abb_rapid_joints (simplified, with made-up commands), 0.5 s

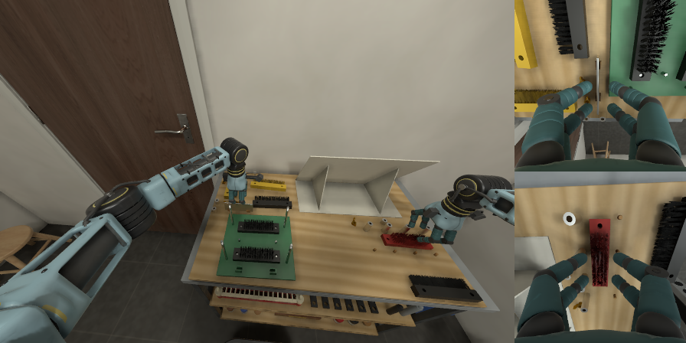R joints 81 74 -96 74 -88 74 1, 473 -526 94, 2 0 -100, -100 3 -2, 34, tips 18 -25 131, 19 25 131, -19 25 131, -19 -25 130. L joints 70 19 -71 66 68 -92 43, 568 106 106, 0 0 -100, -100 1 0, 22, tips 19 19 131, 19 -19 131, -19 -19 131, -19 19 131. Torso joints 679. Base. Head 4 41. Camera 138 4 627, 75 5 -66, 7 -100 0
T_ROB_R: MoveAbsJ [81.3,74.3,-95.6,73.7,-88.4,74.4,0.9], v10, fine, tool0;
T_ROB_R: g_MoveTo 34.0;
T_ROB_R: Set_thumb [18.4,-25.0,130.6];
T_ROB_R: Set_index [18.6,25.2,130.8];
T_ROB_R: Set_middle [-18.6,24.9,130.6];
T_ROB_R: Set_ring [-18.6,-25.2,130.4];
T_ROB_L: MoveAbsJ [70.1,18.5,-71.5,65.5,67.9,-92.3,42.9], v10, fine, tool0;
T_ROB_L: g_MoveTo 21.8;
T_ROB_L: Set_thumb [18.6,19.2,130.8];
T_ROB_L: Set_index [18.6,-18.8,130.8];
T_ROB_L: Set_middle [-18.6,-19.2,131.0];
T_ROB_L: Set_ring [-18.6,18.7,131.1];
Set_torso [678.8];
Set_base [0.0,0.0,0.0];
Set_head [4.1,41.3];

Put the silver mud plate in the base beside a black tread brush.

T_ROB_R: MoveAbsJ [76.0,76.5,-96.6,76.1,-88.4,61.6,0.6], v80, fine, tool0;
T_ROB_R: g_MoveTo 34.1;
T_ROB_R: Set_index [18.6,24.9,130.8];
T_ROB_R: Set_middle [-18.6,24.3,130.5];
T_ROB_R: Set_ring [-18.6,-25.3,130.3];
T_ROB_L: MoveAbsJ [70.2,18.5,-71.5,65.4,67.9,-92.3,42.8], v10, fine, tool0;
T_ROB_L: g_MoveTo 21.7;
T_ROB_L: Set_thumb [18.6,19.3,130.8];
T_ROB_L: Set_index [18.6,-19.3,130.9];
T_ROB_L: Set_middle [-18.6,-19.4,131.1];
T_ROB_L: Set_ring [-18.6,19.4,131.2];
Set_base [0.0,-0.1,0.0];
